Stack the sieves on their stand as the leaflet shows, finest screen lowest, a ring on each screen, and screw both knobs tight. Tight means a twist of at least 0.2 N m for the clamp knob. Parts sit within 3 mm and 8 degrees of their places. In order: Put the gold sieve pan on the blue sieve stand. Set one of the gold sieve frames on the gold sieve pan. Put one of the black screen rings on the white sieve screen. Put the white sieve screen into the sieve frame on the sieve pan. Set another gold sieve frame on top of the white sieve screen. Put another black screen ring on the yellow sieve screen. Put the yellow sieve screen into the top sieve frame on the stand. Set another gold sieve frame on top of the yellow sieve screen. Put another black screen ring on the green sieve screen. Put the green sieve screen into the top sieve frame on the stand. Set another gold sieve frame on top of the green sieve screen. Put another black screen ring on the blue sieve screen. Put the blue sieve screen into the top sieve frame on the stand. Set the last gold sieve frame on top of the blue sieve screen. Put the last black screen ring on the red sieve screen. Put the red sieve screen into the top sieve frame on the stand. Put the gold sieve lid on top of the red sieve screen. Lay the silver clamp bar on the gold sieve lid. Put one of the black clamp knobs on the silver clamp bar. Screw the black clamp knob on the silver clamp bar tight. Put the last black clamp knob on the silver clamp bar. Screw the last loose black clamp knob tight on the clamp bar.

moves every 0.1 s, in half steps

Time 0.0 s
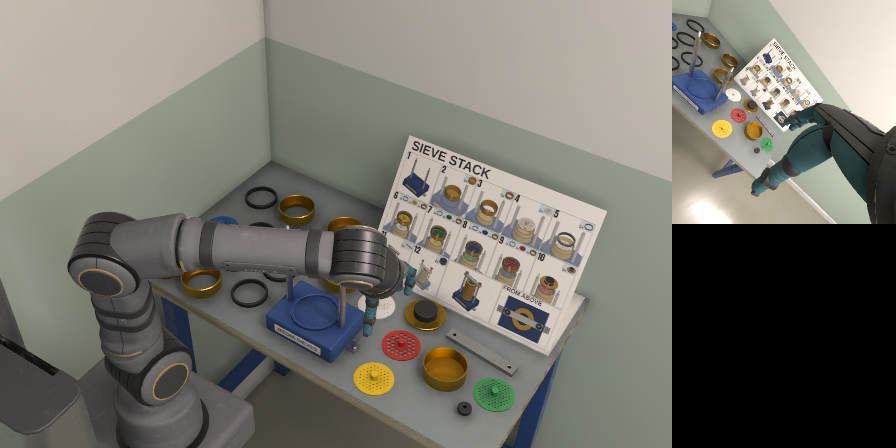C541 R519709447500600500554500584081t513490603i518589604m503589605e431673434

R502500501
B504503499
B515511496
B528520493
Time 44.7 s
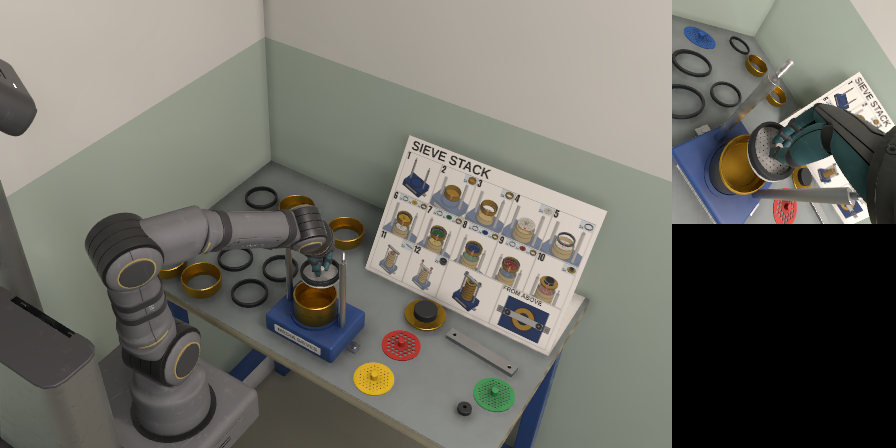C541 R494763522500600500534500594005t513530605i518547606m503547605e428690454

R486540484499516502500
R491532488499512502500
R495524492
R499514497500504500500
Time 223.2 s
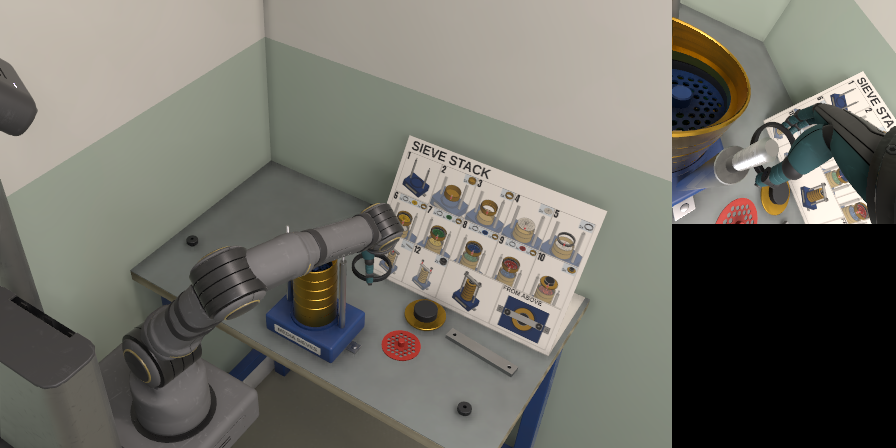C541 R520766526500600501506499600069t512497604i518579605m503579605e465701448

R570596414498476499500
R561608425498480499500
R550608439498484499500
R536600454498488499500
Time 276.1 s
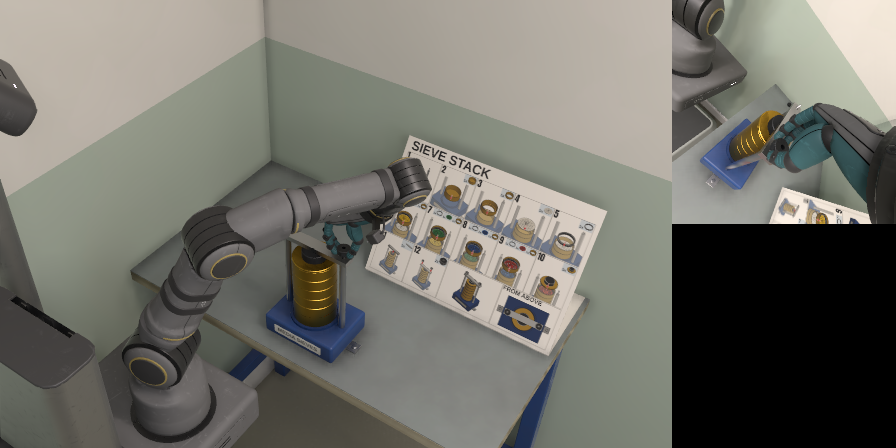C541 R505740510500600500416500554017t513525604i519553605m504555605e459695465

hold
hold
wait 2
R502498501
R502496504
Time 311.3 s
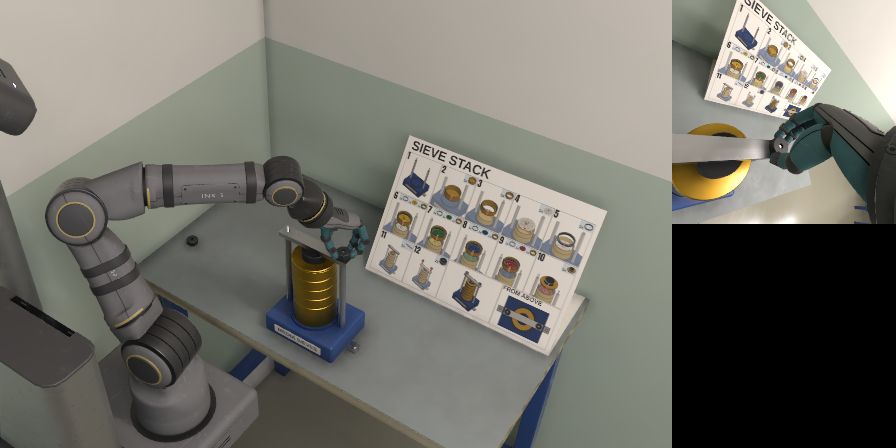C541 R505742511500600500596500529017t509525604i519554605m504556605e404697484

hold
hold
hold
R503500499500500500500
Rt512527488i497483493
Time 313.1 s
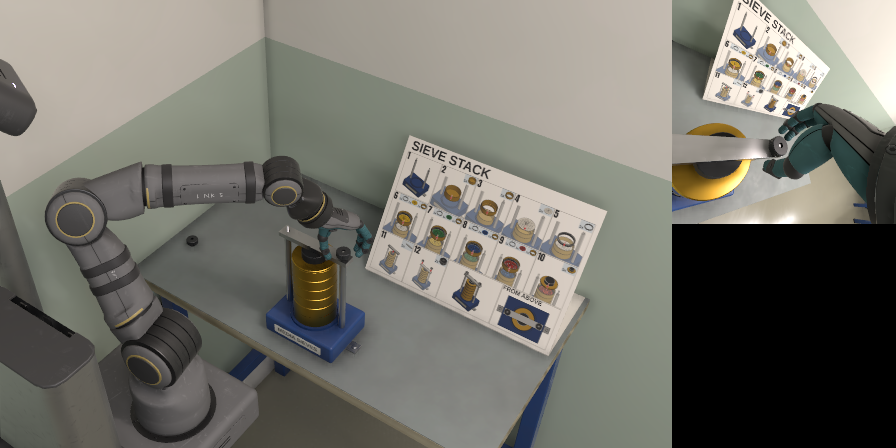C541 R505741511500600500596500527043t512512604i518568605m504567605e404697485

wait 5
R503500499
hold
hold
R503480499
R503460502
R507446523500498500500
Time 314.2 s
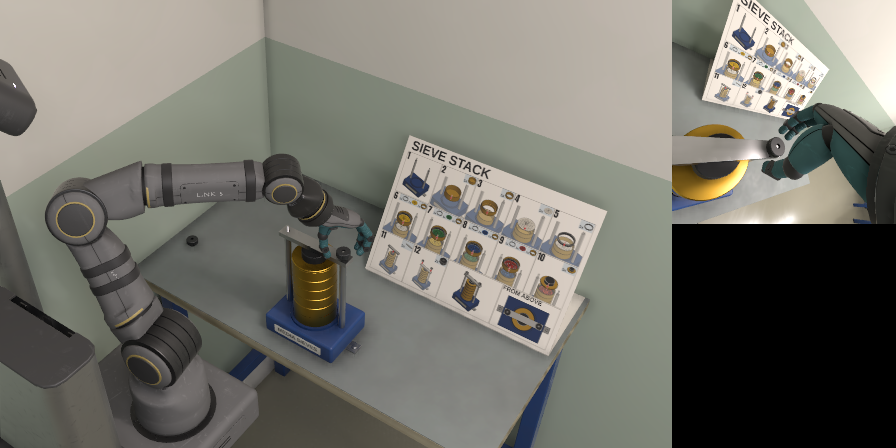C541 R505739511501600500596499527044t512511604i518567605m504567605e404697485

R508448552499494502500
R505462590499488502500
R501480620500480500500e540488508
R486502637500472500500e532490508
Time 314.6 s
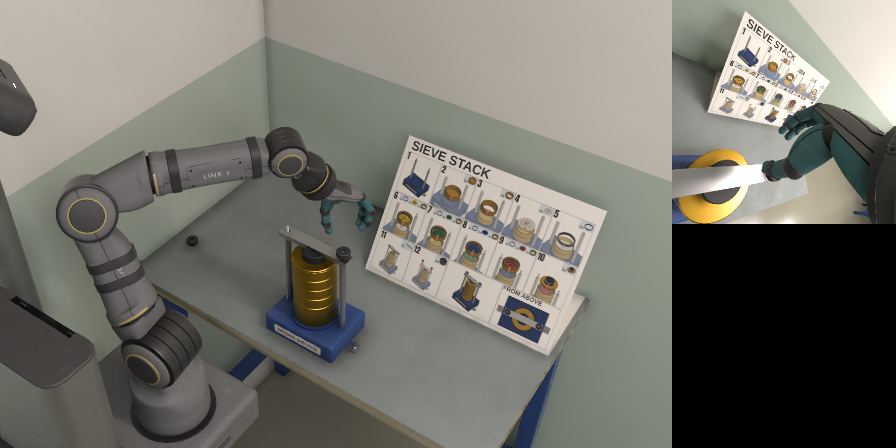C541 R505733521500600499595500532044t512511604i518567605m504567605e408696485

R468520640503466499500
R442534631502462501500
R418546617502458501500
R399552602502454501500
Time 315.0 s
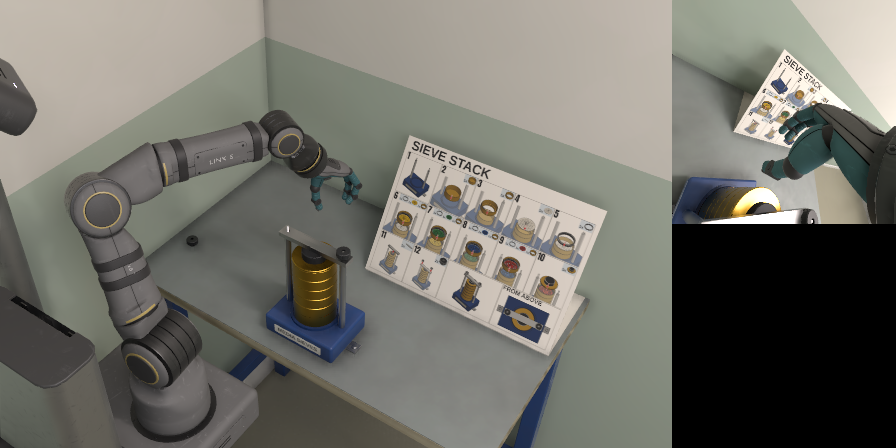C541 R499737542500600499587500549044t512511604i518567605m504567605e411695485

R389558589502452501500e470504477
R381558579500452500500
R379560571500452500500
R376562567500452500500
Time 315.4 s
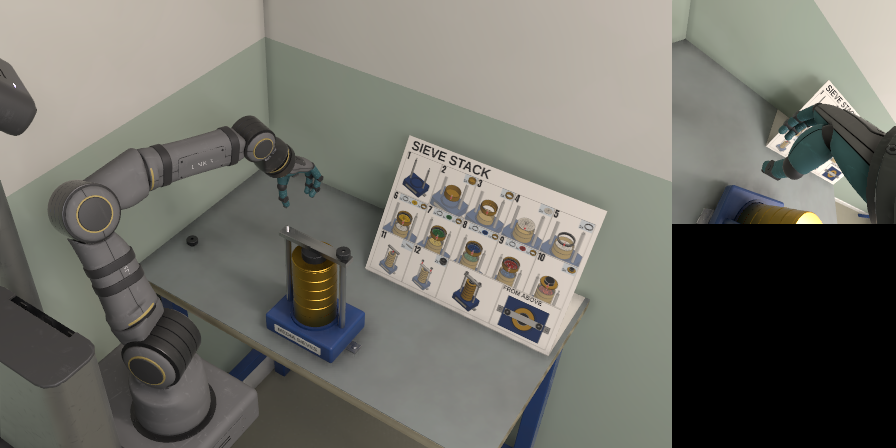C541 R481746555500600499573500569044t512511604i518567605m504567605e406695482

R375564561502452501500
R373566560502454501500
R374568559502454501500e503496483
R375570557500454500500
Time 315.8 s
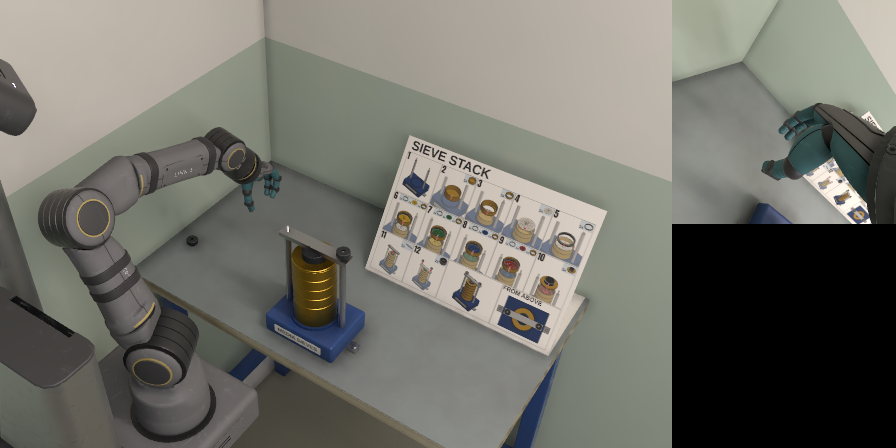C541 R462755564500600500554500584044t512511604i518567605m504567605e405695478

R376570555500454500500
R377574554501456503500
R377576554501456503500
R383582552501458503500
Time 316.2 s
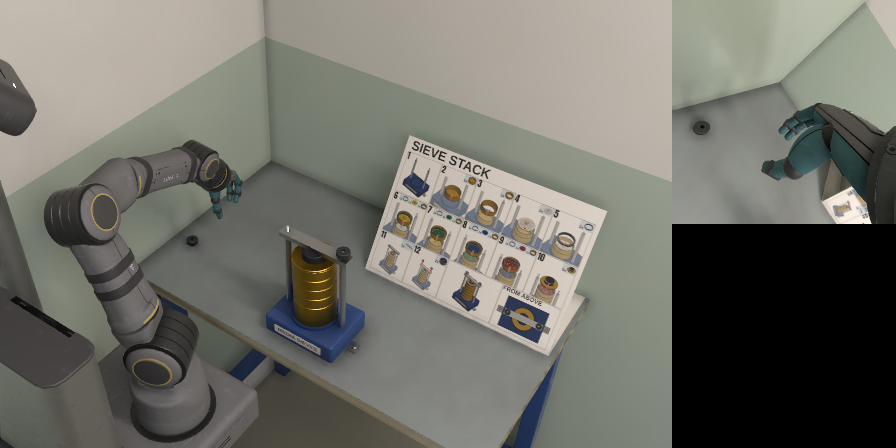C541 R443767572501600499532500595044t512511604i518567605m504567605e408694479

R388586551502458501500
R404586542502464501500
R423582533502472501500
R449568522502482501500
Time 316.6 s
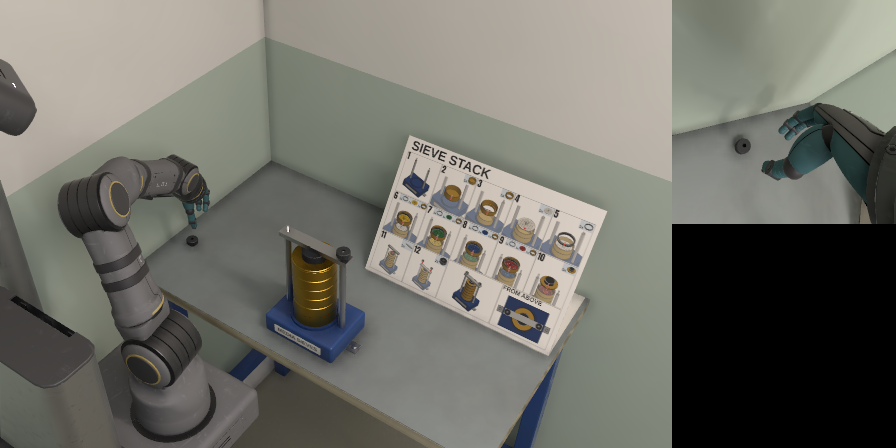C541 R427780579501600500513500599044t512511604i518567605m504567605e410695486

R470552514501488503500
R484534507
R493518503
hold
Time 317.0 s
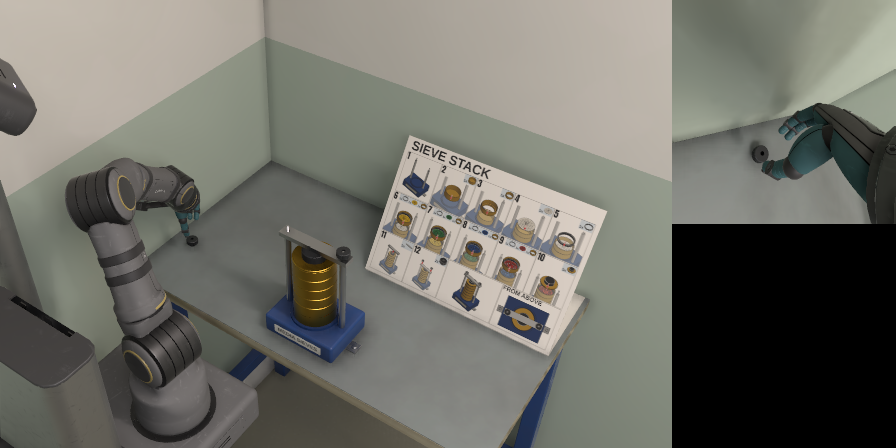C541 R423787581500600500508500600044t512511604i518567605m504567605e411696490

R502504501500500500500
hold
hold
hold
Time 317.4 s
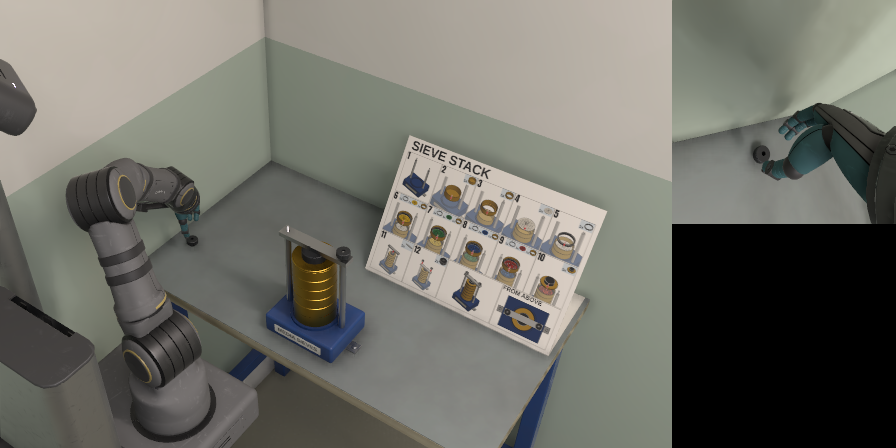C541 R423787581500600500508500600044t512511604i518567605m504567605e411697491

hold
R503516499
R502532501e500508519
R502548501e502512527
R500554500e504514531
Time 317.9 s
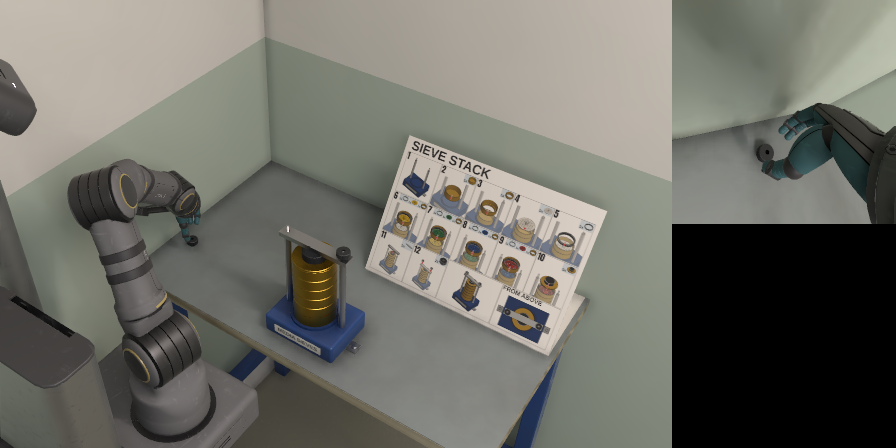C541 R423791581500600500508500600044t512511604i518567605m504567605e411698493

R501546498e508512526
R501534498e506508520
R503520499e504504512
hold
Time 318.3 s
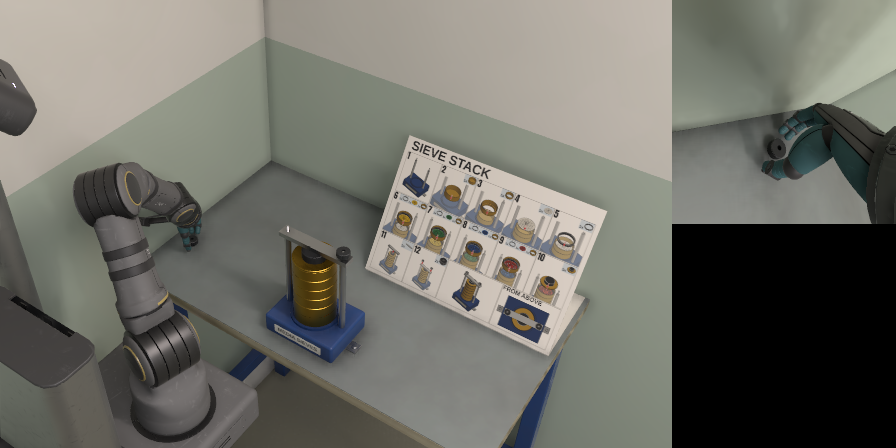C541 R423797581500600500508500600044t512511604i518567605m504567605e412699497

hold
Rt500503500i500497500m500498500
Rt500509500i500492500m500492500
Rt500512500i500488500m500488500
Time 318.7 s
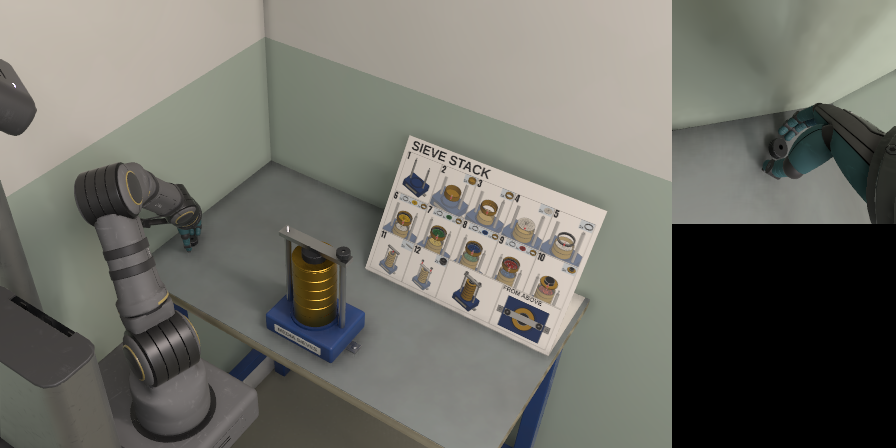C541 R423798581500600500508500600039t512514604i518565605m504565605e412699497

Rt500511500i500489500m500488500
Rt500505500i500495500m500495500
Rt501504499i500498499
Rt501512497i500493498m500498499
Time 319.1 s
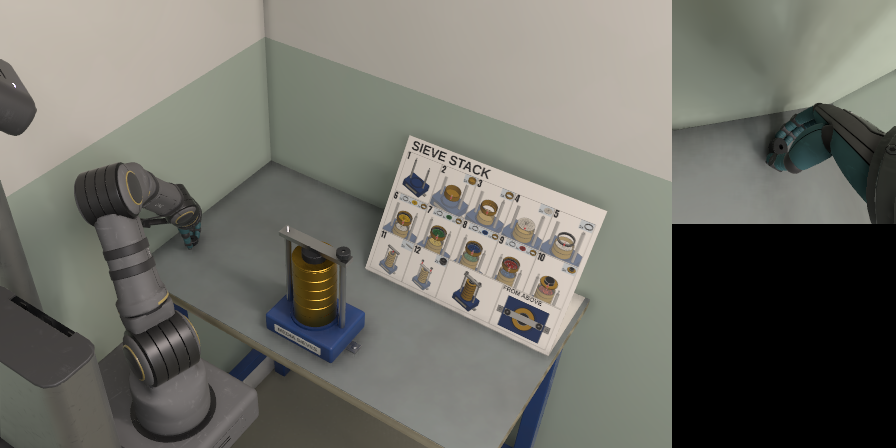C541 R423798581500600500508500600022t513522604i518556605m504556605e412699497

Rt502520493i500488496m500495497
Rm500494497
Rt501516495m500493498
Rt501514496
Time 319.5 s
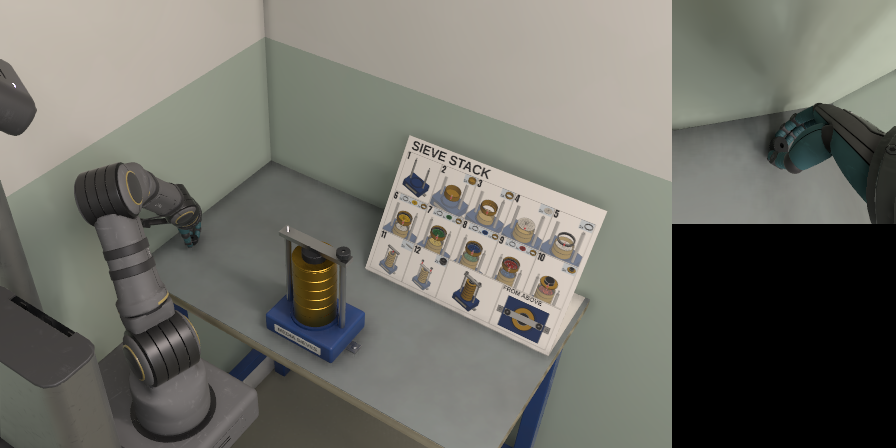C541 R423798581500600500508500600018t513525604i519555605m503556605e412699497

hold
Rt501516495i499488497
hold
hold
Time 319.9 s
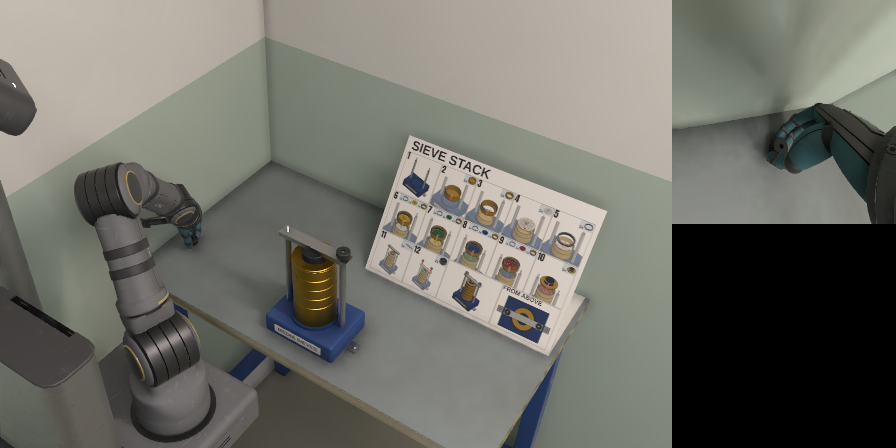C541 R423798581500600500508500600018t513524604i519555605m503555605e412699497

R503498499t501518494i498488496
R503496499m501493497
R503490499e487502494
R501486498t502519494e482502491
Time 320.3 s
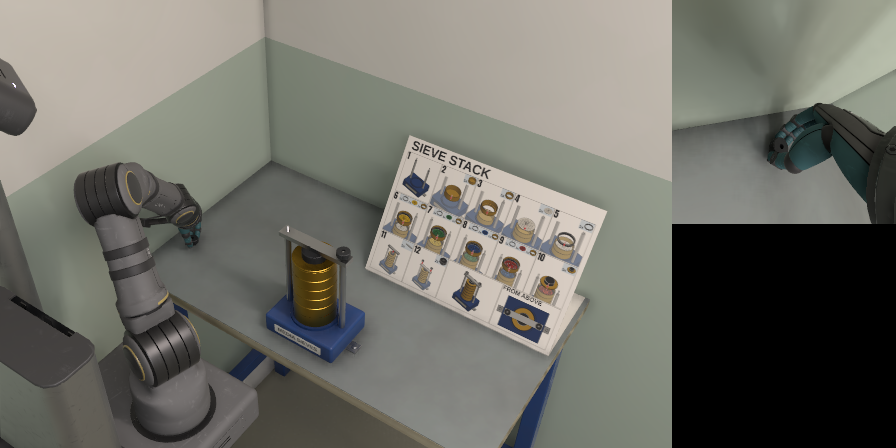C541 R423797581500600500508500600018t513524604i517555605m504555605e412699497

R500476500
R501466498500498500500
R511446493500494500500
R522426483500486500500
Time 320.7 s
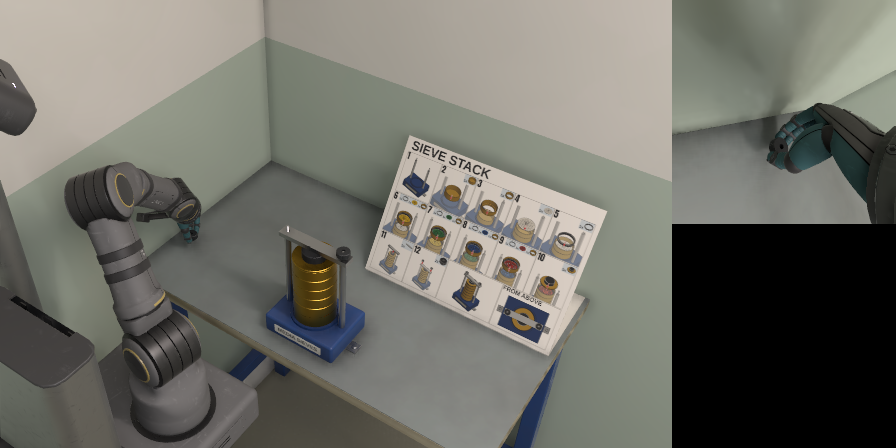C541 R423793581500600500507500600018t513524604i517555605m504555605e409699494

R542406470500474500500
R560392452500460500500
R576390439500450500500
R585392431500442500500
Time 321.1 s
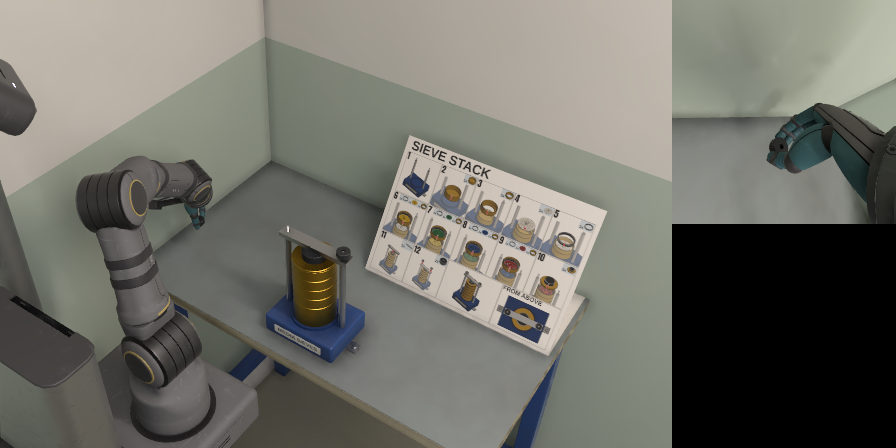C541 R430778576500600501490499599018t513524604i517555605m504555605e420692483

R591398425497438501500
R596402421497436501500e632494412
R599404416498434499500e613506420
R600404414498432499500
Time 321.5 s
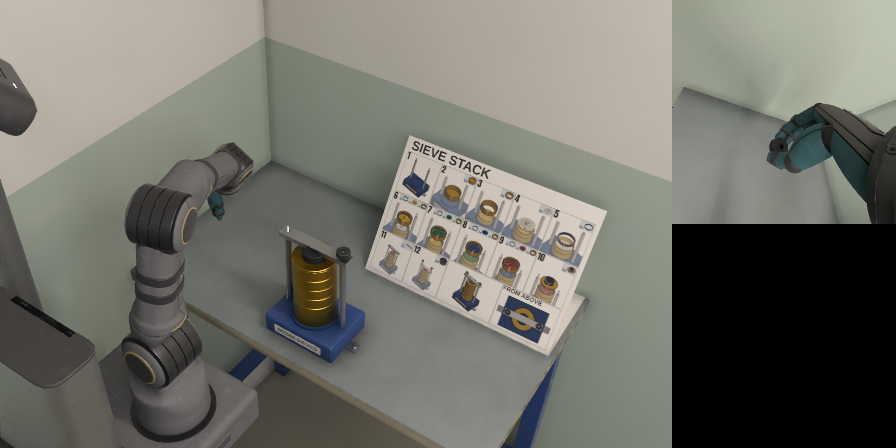C541 R443763564500600500458500591018t513524604i517555605m504555605e440689470

R600406411498430499500
R598406410498428499500
R597408407500428500500
R596410406499426502500e564526483
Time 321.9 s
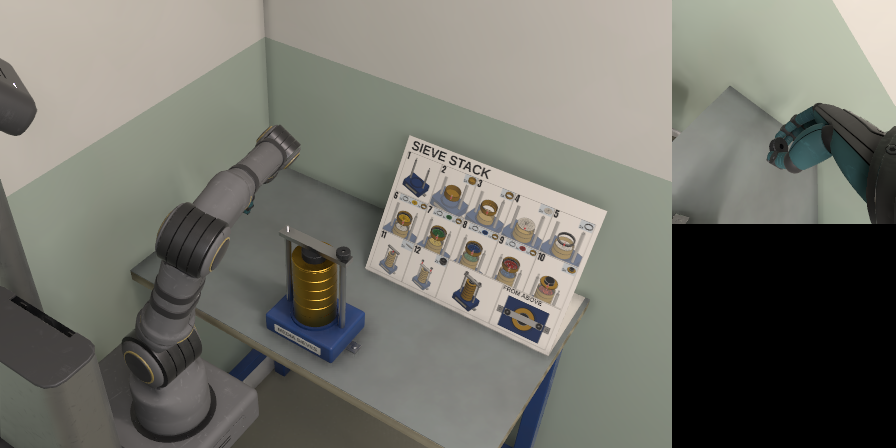C541 R458748551500600501428500570018t513524604i517555605m504555605e452692462

R596416402497424501500
R595422404497424501500
R590440408498428499500
R579460417498436499500
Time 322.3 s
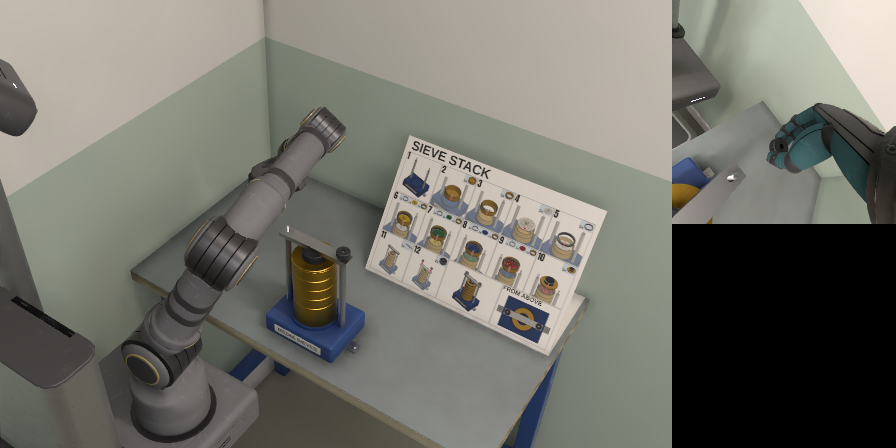C541 R470737539500600501409500542018t513524604i517555605m504555605e462697461

R561486436498450499500t500519494i500487496
R539504456497466501500
R522512476499480502500
R509510489500490500500
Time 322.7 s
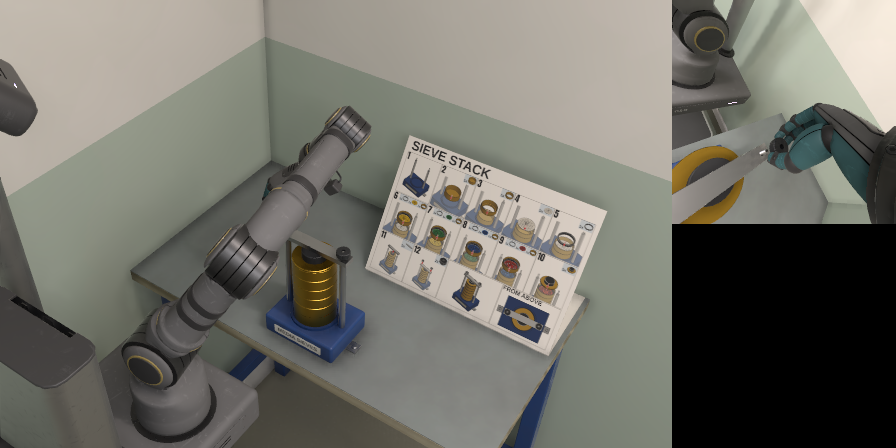C541 R480735529500600500401500517018t511524604i518554605m504555605e468700461

R505506496
hold
Rt503519493i499489496
hold
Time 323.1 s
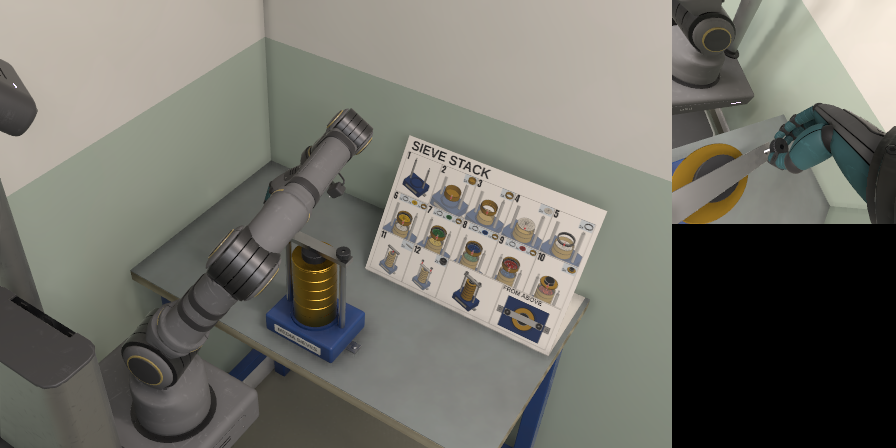C541 R480736528500600500401500515018t511524604i518554605m504555605e468701460

hold
R499502502
R497506501
R497510501
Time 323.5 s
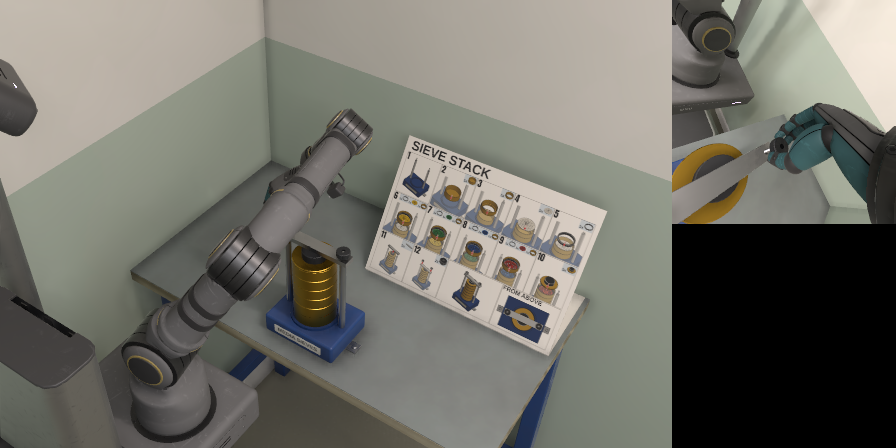C541 R480737528500600500401500515018t512524604i518554605m504555605e468701460

R497512501
R500514500
R500516500
R500516500
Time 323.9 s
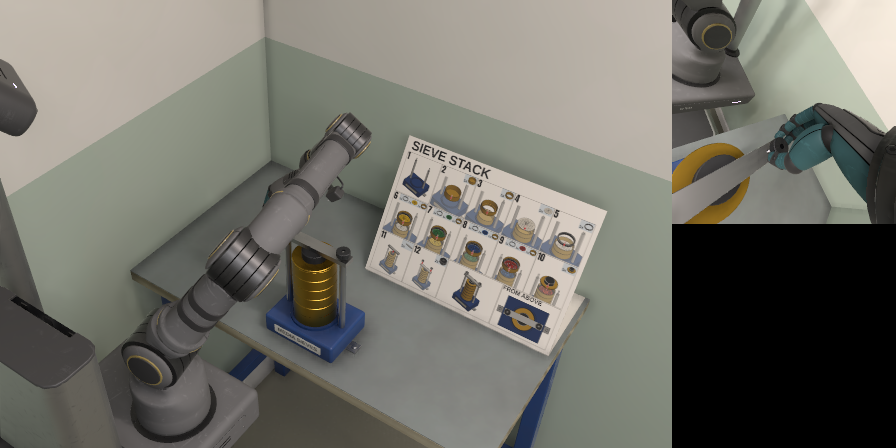C541 R480739528500600500401500515018t512524604i518554605m504555605e468701460

R500514500
R502510501
hold
hold
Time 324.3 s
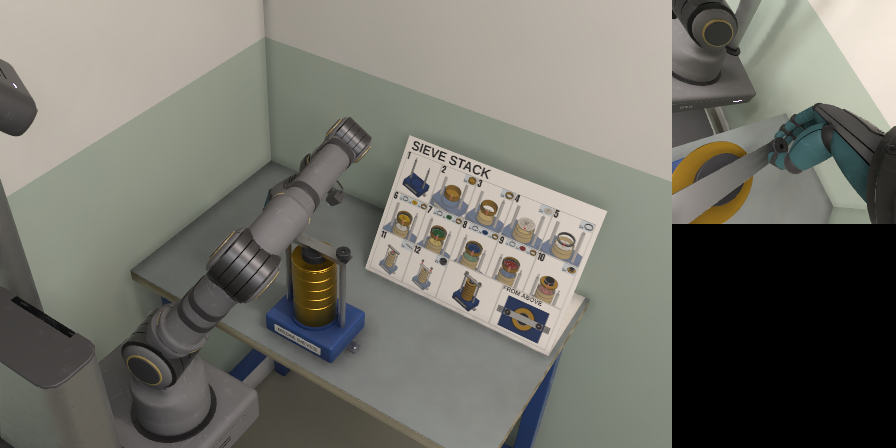C541 R480741528500600500401500515018t512524604i518554605m504555605e468701459

hold
R499500502500548500500t504523491i499485494m500492497
R499500502500596500500t504528488i499481492m500490496
R499500502500638500500t504529487e392460424
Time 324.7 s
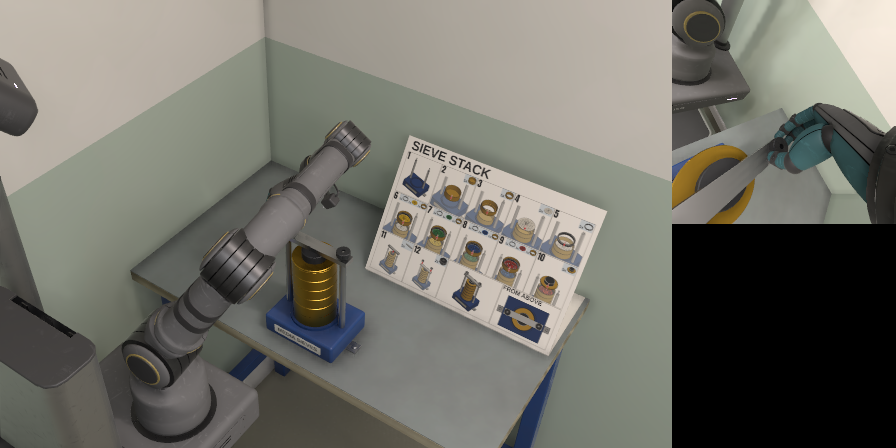C541 R480741528500600501405500531018t513524604i519553605m504555605e464699456

R499500502499654502500t504531486i498480492m500488496
R501500503499660502500t505531486
R501502503499664502500e390500411
R501502503500666500500t506529487i494484493e408514413
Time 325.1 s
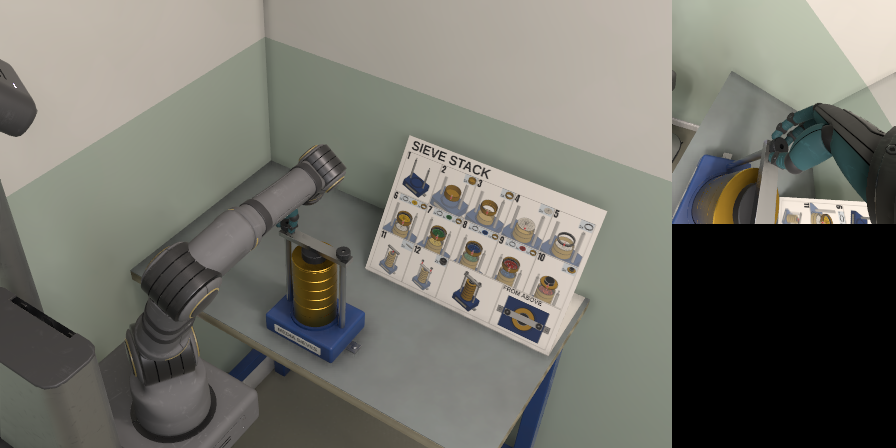C541 R479741528500600499458501591016t511524604i523550604m503555605e447695444

R502502501501666498500t507527489i494486494m501490496e423520427
R502500501501654498500t507525490i495486494e461524441
R504500500503640499500e509528456
R504500500504632498500t504524491e552524476
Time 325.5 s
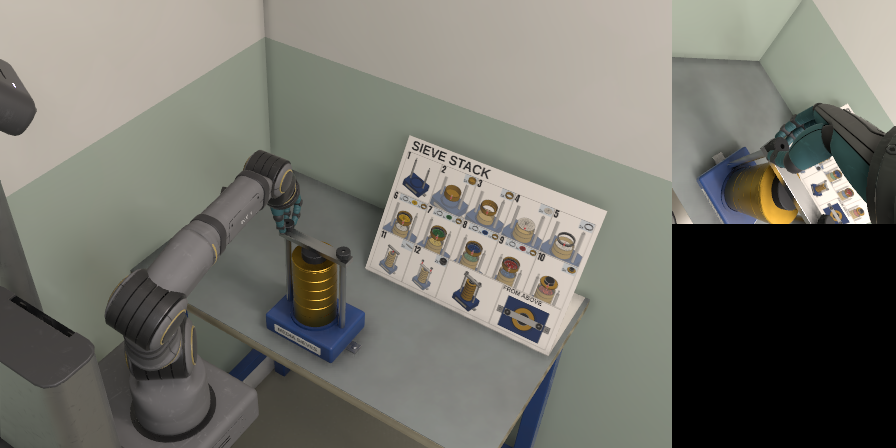C541 R479741529499600498538502592017t514525604i517554605m502555605e439698434

R504500500504638498500e567510509
R504500500502648497500t502524490i499481493e561486550
R504500500500658496500e546468589
R504500500500664496500e531458620
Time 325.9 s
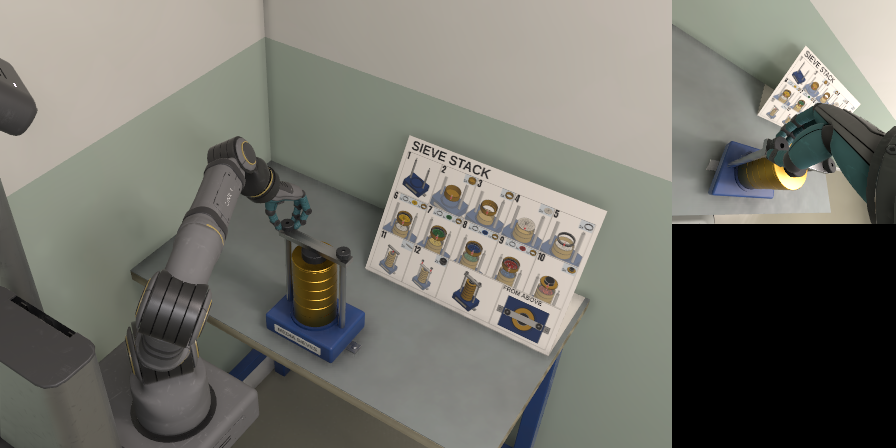C541 R479741529498600499590502543017t515526604i516555605m502555605e448698438

R506500499499668494500t500525490e509456642
R504500498498670496500t500519493i501484495m501492497
R502500497496670495500t500507498i500495499m501498499
R502498497496654495500t500500499i500501500m500501500
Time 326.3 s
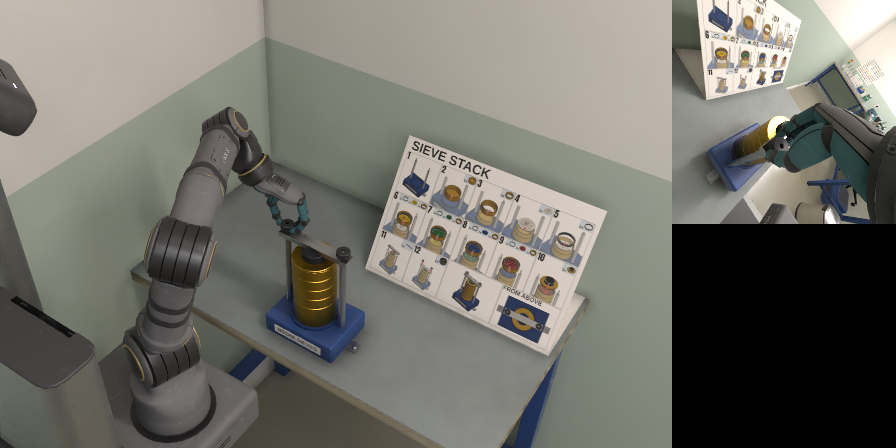C541 R480741529498600501591502459018t515524604i518554605m503554605e445691459

R501498498498574496500t500500499i499503500m500502500
R500498500499478497500t499500500i499503500m500503501e522504476
R501498498500400500500t500499500i499503500m500503500
R501498498500360500500t500494500i499505500m500506500
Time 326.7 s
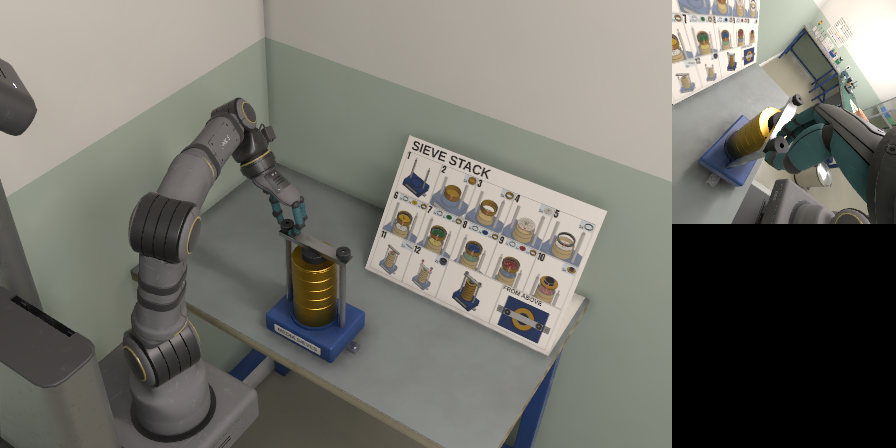C541 R480741529499600500584500445023t515522604i516558605m503557605e443690464

R500498500501344498500t498492500i501506500m500506500e626570350
R499496502501338498500t497492500i501503500
R499496502503336499500t498497500m501502500
R498498499503338499500i501500500
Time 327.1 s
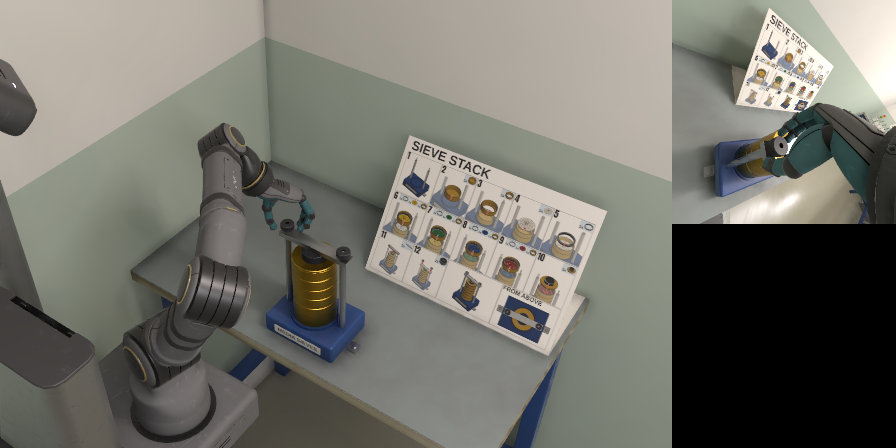C541 R479741529499600499597501525036t513514604i517563605m503563605e462702442

R500498500503338499500
R501500498501338498500
R500500500501336498500
R503502499501336498500
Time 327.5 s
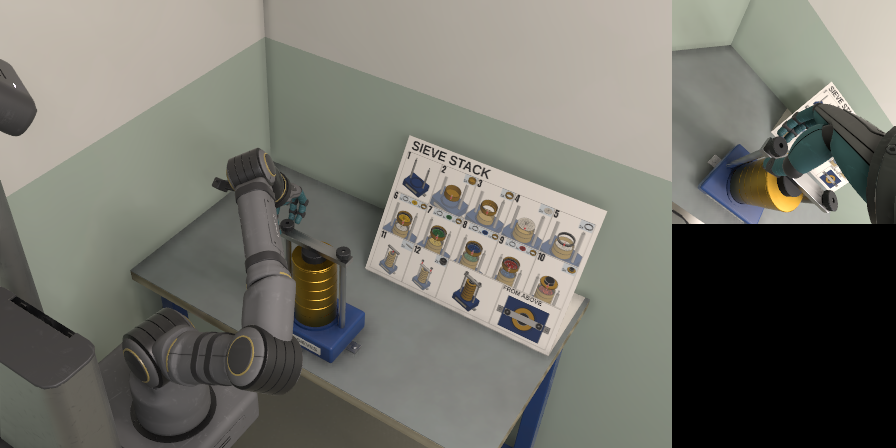C541 R479741528500600499545501589036t513515604i518563605m504563605e478724433

R502502501502336501500e589624562
R503502502502336501500
R502502501502334501500e555548593
R502504501500334500500t499502500i500498500m500498500e531492587
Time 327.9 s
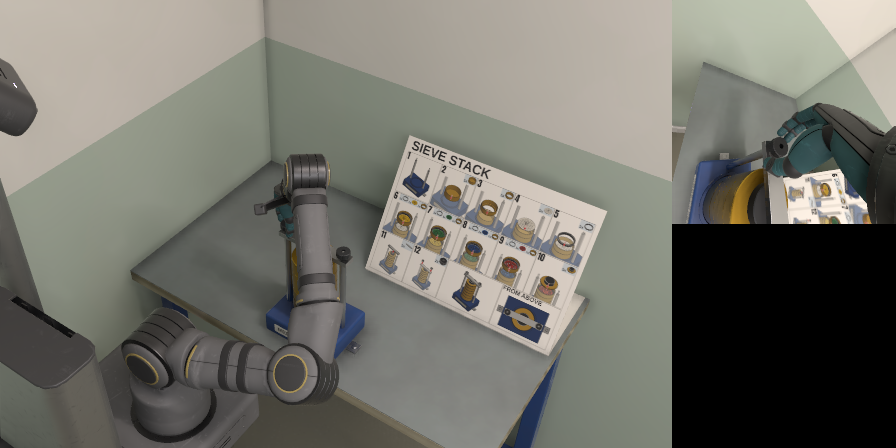C541 R479741528500600499462501593036t513515604i518563605m504563605e490740443

R502500501502334501500t499508500i500492500m500492500e520466597
R502498501502352501500t499511500i500489500m500489500
R502498501502432501500t500502500i500498500m500499500
R502498501502526501500t501511498i500493498m500497499
